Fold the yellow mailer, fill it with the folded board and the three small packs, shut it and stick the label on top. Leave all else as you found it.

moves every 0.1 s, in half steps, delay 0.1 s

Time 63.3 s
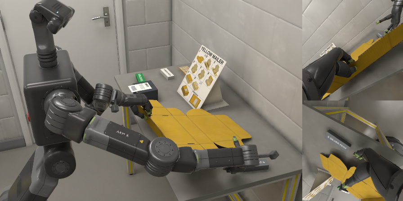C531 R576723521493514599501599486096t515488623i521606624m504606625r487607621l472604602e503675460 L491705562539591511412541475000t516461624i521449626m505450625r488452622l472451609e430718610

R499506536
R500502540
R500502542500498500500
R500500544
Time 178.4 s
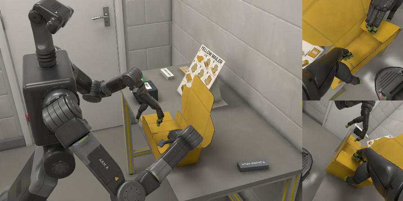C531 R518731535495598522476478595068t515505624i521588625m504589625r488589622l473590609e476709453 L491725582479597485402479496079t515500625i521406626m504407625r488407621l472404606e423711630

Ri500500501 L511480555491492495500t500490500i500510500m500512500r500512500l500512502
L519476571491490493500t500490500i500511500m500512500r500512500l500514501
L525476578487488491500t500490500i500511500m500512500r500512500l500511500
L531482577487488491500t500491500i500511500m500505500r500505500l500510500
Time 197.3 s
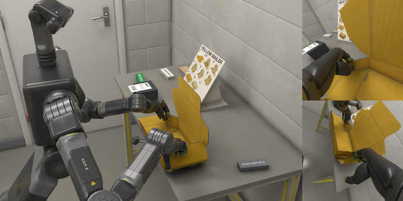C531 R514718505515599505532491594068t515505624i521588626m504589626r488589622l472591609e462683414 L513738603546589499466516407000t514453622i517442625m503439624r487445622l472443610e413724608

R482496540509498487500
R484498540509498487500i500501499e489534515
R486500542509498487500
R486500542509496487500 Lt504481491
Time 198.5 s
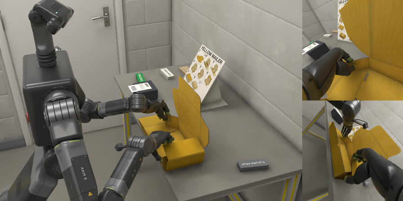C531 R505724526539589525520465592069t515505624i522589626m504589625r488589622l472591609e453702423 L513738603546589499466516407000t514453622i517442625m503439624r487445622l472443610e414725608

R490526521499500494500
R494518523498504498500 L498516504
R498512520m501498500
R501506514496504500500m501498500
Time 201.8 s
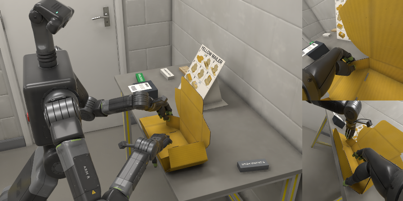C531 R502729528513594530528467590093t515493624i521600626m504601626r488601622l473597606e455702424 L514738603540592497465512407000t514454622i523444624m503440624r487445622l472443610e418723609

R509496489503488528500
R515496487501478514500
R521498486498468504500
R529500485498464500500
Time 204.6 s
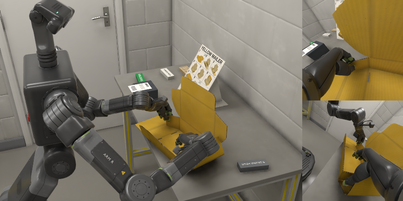C531 R527728526490596526470472591093t515493624i521600626m504601626r488601622l473597606e484696444 L515738603540592497465512407000t514454623i522444625m503440624r487445622l472443610e418723609

hold
R498498504t500501500i500499500m500499500r500499500l499497501
R499498506t500507500i500494500m500493500r500494500l499492503
R497498510t500511500i500489500m500489500r500489500l499491503
R495498515t500511500i500490500m500489500r500489500l500495501
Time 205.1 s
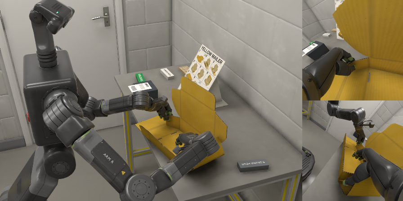C531 R527728526490596526470472591087t515496625i521597626m504599626r488599622l473591609e484696445 L515738603540592497465512407000t514454622i522444625m503440624r487445622l472443610e418723609

R492498519t499510500i500490500m500489500r500489500l500499499
R492498521502500498500t500508500i500497500m500498500r500495500l499504499
R492500521t501522498i500491499m500496499r500497500l499504498
R492502521t502535495i499485499m500493499
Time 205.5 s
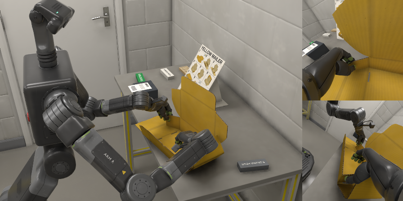C531 R526728529490596526470472591063t515507625i521585626m504586626r488585622l474583611e484697446 L515738603540592497465512407000t514454623i522444625m503440624r487445622l472443610e418723609

R492500521t502532494i499485499m500492499l499502499
R494500519502500500500t499485500i500506500m500500501
R495498515t498469503
Rt498466501
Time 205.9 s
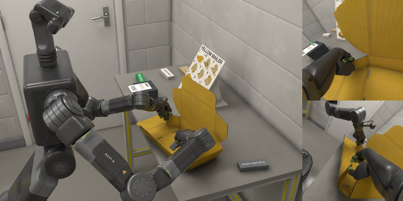C531 R525728533491596527470471591028t516533622i520573625m504580625r488585622l473583611e484698448 L515738603540592497465512407000t515454623i522443625m503442623r487445622l472443610e418723609

R498500502t500480499
Lt507476488i498521490m501509495
Rt500497500
Rt500502500
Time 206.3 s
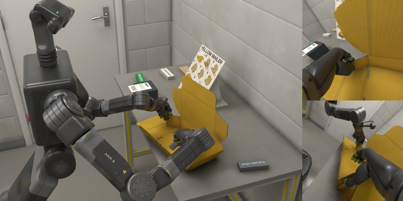C531 R525728534491596527470471591070t515498623i521583625m504583626r488585622l473583611e484698448 L515738603540592497465512407000t515454623i520443625m503442623r487445622l472443610e418723609

Rt501506501
Rt501508501
Rt501509501
Rt500509500
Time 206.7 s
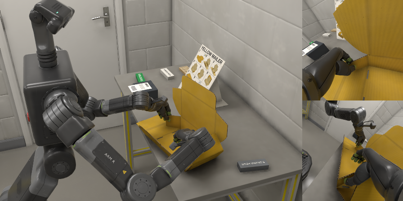C531 R525728534491596527470471591067t515501624i521583625m504583626r488585622l473583611e484698448 L515738603540592497465512407000t515455623i516443624m503442623r487445622l472443610e418723609

Rt500508500
Rt500507500 Lt506476488m501508496
hold
Rt500504500
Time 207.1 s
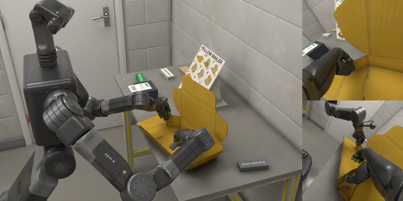C531 R525728534491596527470471591059t515509624i521583625m504583626r488585622l473583611e484698448 L515738603540592497465512407000t515455623i516443624m504442623r487445622l472443610e418723609

hold
hold
hold
R498496500
R497494494 Lt505476488i503522490
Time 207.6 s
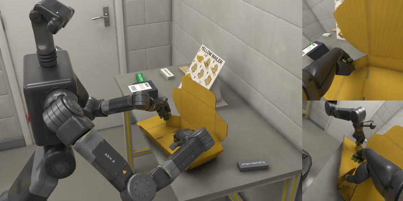C531 R525728534491596528470471591057t515511624i521583625m504583626r488585622l473583611e484698448 L515738603540592497465512407000t514455623i516443624m504442623r487445622l472443610e418723609

R499490488
R498486482t501501501
R500478478t501500501 Li498520490
R500474474
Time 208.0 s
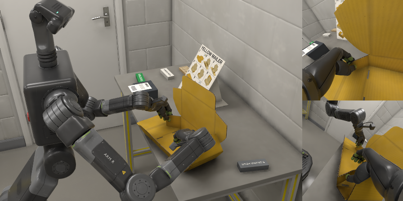C531 R524727531491596527470471591055t515512624i521583625m504583626r488585622l473583611e484698446 L515738603540592497465512407000t516455623i522443625m504442623r487445622l472443610e418723609

R498468474t500499500
R498466476t500498499 Lt503475487i497519491m500507497
R500464478
R502464480
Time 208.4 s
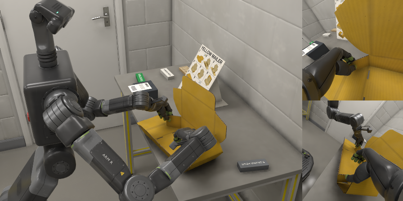C531 R524721526491596527470471591056t515511625i521583625m504583626r488585622l473583611e484695442 L515738603539592497465512407000t517455623i524444625m504442623r487445622l472443610e418723609

R504468478 Li494517492
R508470477
R512474475
R516476474 Li497519490m501508496
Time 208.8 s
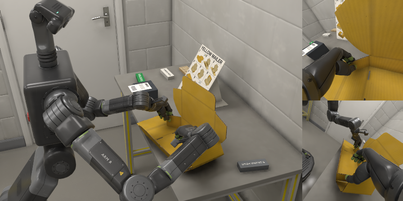C531 R526715521491596528470471591058t515510624i521583625m504583626r488585622l473583611e484692439 L515738603539592497465512407000t517455623i522443625m504441623r487445622l472443610e418723609

R516480476
R514482481 Lt502475487i495518491
R509490487 Lt501474486i491514493
R505492493 Li493516492
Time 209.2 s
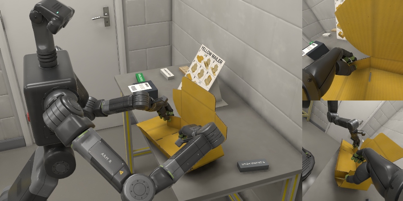C531 R529711516491596528470471591058t515510624i521583625m504583626r488585622l473583611e485690438 L515738603539592497465512407000t517455623i527445624m504441624r487445622l472443610e418723609

Lt504475487i497519491
hold
R498498502
hold
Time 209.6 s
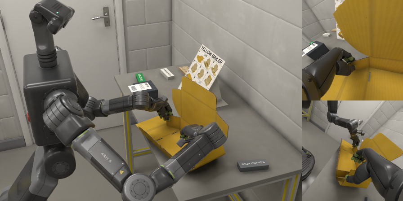C531 R530710515491596528470471591058t515510624i521583625m504583626r488585622l473583611e485689438 L515738603540592497465512407000t515455623i525444624m504440624r487445622l472443610e418723609

hold
L498502500
L498506500
L498508500
Lt505475487
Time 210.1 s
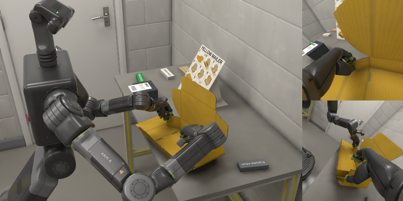C531 R530710515491596527470471591058t515510624i521583625m504583626r488585622l473583611e485689438 L515738603540592497465512407000t516455623i526444624m504441624r487445622l472443610e418723609

L500508500
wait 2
R494500501
R486504501500500498500 L500510500
R472508501498500498500 Li494519490
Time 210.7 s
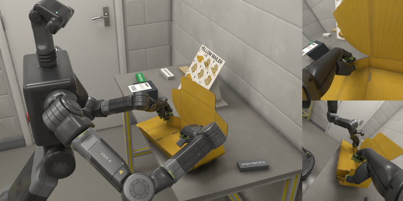C531 R529711515491596528470471591058t515510624i521583625m504583626r488585622l473583611e485690438 L515738603540592497465512407000t516455623i526444624m504441623r487445622l472443610e418723609

R462516500498500496500
R450524501498500496500
R442532500495500494500 L498512502
R440536502495498494500
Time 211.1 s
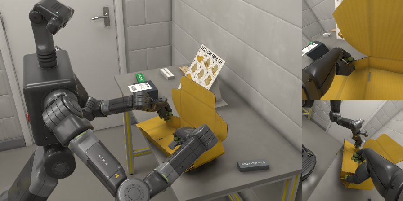C531 R522714515493596526469473591058t515510624i521583625m504583626r488585622l473583611e480691433 L515738603540591497465512407000t515454623i521444624m504440623r487445622l472443610e418723609

R442538501496498496500e467500469
R446544501494500501500
R452550501492500503500
R464558503
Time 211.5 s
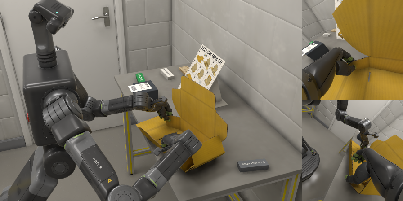C531 R511722514495597523468477592058t515510624i521583625m504583626r488585622l473583611e473692427 L515738603541591497465513407000t515454623i521444624m504440623r487445622l472443610e418723609

R480560506496500502500
R493558509
R499550510
R503536508
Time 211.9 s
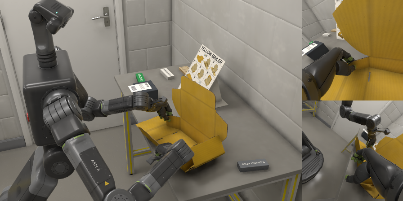C531 R506734515494598520468479593058t515510624i521583625m504583626r488585622l473583611e470695427 L515738603541591497465513407000t515454623i521444624m504440623r487445622l472443610e418723609

R503522506
R503510506l499503499
hold
R500500502l499504498
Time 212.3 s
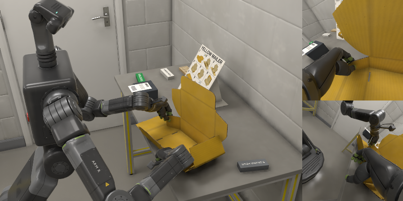C531 R506739516494598520468479592058t515510624i521583625m504583626r488585622l473583611e469697429 L515738603541591497465513407000t515454623i521444624m504440623r487445622l472443610e418723609

Rl499504498
Rl499505498
Rl499504499
Rl499503499
R502498502l499503499
hold
R502498504l499503499
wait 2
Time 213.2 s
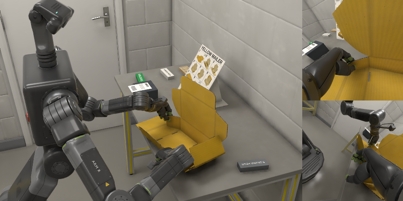C531 R506739516494598520468479592058t515510624i521583625m504583626r488585622l473583611e469697429 L515738603541591497465513407000t515454623i521444624m504440623r487445622l472443610e418723609

hold
R504500504
R507498505
R513498511
R517496514l499504498
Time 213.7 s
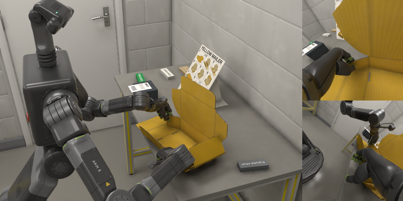C531 R507739517494598520468479592058t515510624i521583625m504583626r488585622l473583611e470698429 L515738603541591497465513407000t515454623i521444624m504440623r487445622l472443610e418723609

R520496516l499504498
R517496514l499504497 Lt507475486
R513496509l498505497
R509494505l498504497
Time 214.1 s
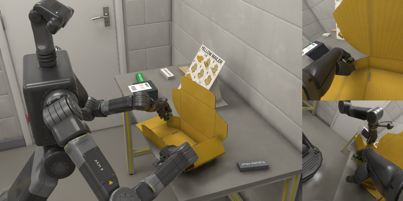C531 R510739519494598520468479592058t515510624i521583625m504583626r488585622l473585610e472699432 L515738603541591497465513407000t515454622i521444624m504440623r487445622l472443610e418723609

R502490500l498504497
R498486496l499501498
R495482492
R495482492l501498502
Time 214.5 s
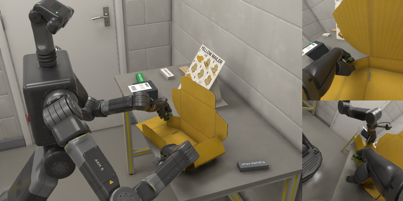C531 R511737518494598520468479592058t515510624i521583625m504583626r488585622l472588606e473698432 L515738603541591497465513407000t515454622i521444624m504440623r487445622l472443610e418723609

R495486492
R496490496l501497502
R498496498l500499501
hold
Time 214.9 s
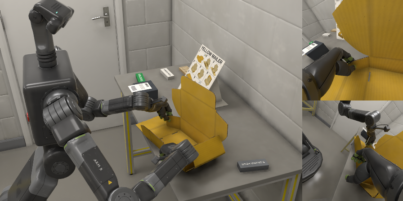C531 R510734517494598520468479593058t515510624i521583625m504583626r488585622l473586609e472697430 L515738603541591497465513407000t515454622i521444624m504440623r487445622l472443610e418723609

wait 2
R502490500498498500500
R504480498
R509462493500498500500
R515448489500498500500
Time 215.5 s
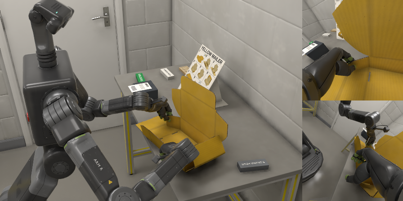C531 R510733516494598519467480592058t515510624i521583625m504583626r488585622l473586609e473696430 L515738603541591497465513407000t515454622i521444624m504440623r487445622l472443610e418723609

R523436484500496502500
R530434479500494502500
R540444476500494500500
R548460471498492500500
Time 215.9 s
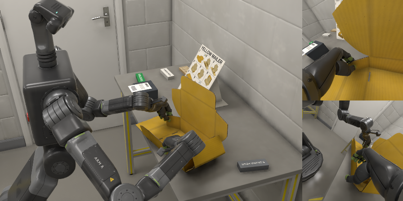C531 R514721513493598520465479591058t515510624i521583625m504583626r488585622l473586609e476691430 L515738603541591497465513407000t515454622i521444624m504440623r487445622l472443610e418723609

R561472466498490500500
R571478463500490500500
R581484464500490500500
R586486470498490500500
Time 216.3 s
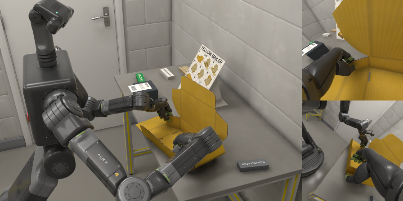C531 R526715506492598519460479589058t515510624i521583625m504583626r488585622l473586609e483688433 L515738603541591497465513407000t515454622i521444624m504440623r487445622l472443610e418723609

R583490484498488500500
R578496501498488500500
R580508513498490498500
R576518519498490498500
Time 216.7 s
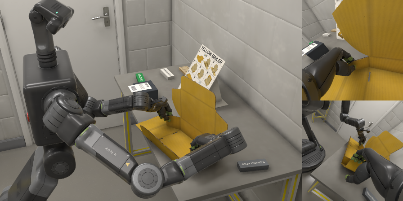C531 R542713501489598518453479586058t515510624i521583625m504583626r488585622l473586609e494683445 L515738603541591497465513407000t515454622i521444624m504440623r487445622l472443610e417723609

R566524522500490498500
R556524521500492498500
R540518516498494498500
R525510512
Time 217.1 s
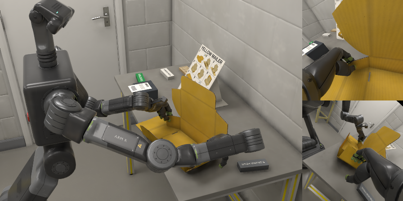C531 R556717505488598518448478582058t515510624i521583625m504583626r488585622l473586609e504675464 L515738603540591497465513407000t515454622i521444624m504441623r487445622l472443610e417723609

L496512502
R504502504
hold
hold
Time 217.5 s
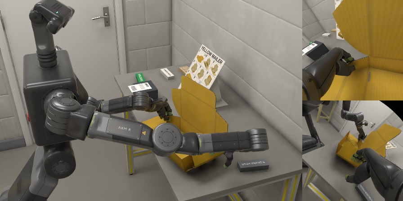C531 R559719506488598517446479582058t515510624i521583625m504583626r488585622l473586609e507669472 L515738603541591497465513407000t515454622i521444624m504441623r487445622l472443610e417723609

hold
L498510502
L498510502498498504500
L500506502497498506500
L502502504497500506500
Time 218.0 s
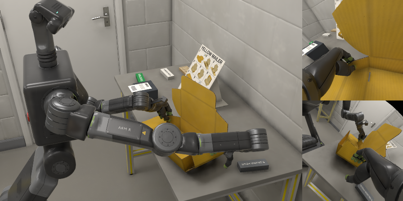C531 R559719506489598517446480582058t515510624i521583625m504583626r488585622l473586609e507669472 L515738603540592497465512407000t515454622i521444624m504441623r487445622l472443610e418723609

L502500504497500506500
L502496504497500506500
L502496502
L500496502498500504500
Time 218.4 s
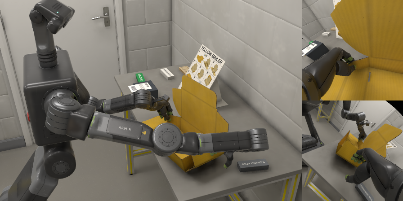C531 R560719506489598517446480582058t515510624i521583625m504583626r488585622l473586609e507669472 L515738603536593495465509407000t515455622i521444624m504440623r487445622l472443610e420723608

L498498502498500502500
hold
hold
hold
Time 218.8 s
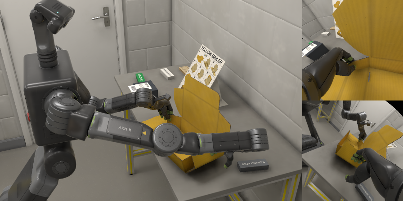C531 R560719506489598517446480582058t515510624i521583625m504583626r488585622l473586609e507669472 L516737603535594494465507407000t515455622i521444624m504440623r487445622l472443610e421722608

R498500504
R499502508
R498502516
R496504522
R495508529
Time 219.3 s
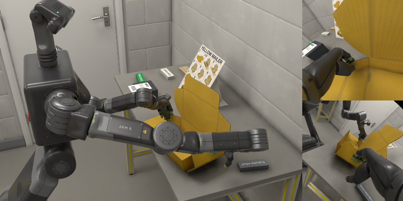C531 R560720508489598517446479582058t515510624i521583625m504583626r488585622l473586609e507668474 L516737603535594494465507407000t515455622i521444624m504440623r487445622l472443610e421722608

R493510533
R491508535
R489504535
R485500534502500500500
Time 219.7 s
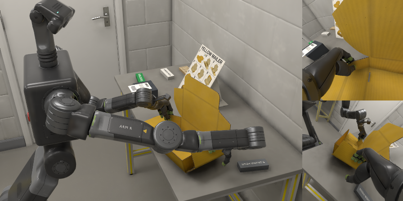C531 R559722514489598517446480582058t515510624i521583625m504583626r488585622l473586609e507670477 L516737603535594494465507407000t515455622i521444624m504440623r487445622l472443610e421722608

R483498532504500502500
R479498530506500503500
R479496530506500503500
R477498530506500503500
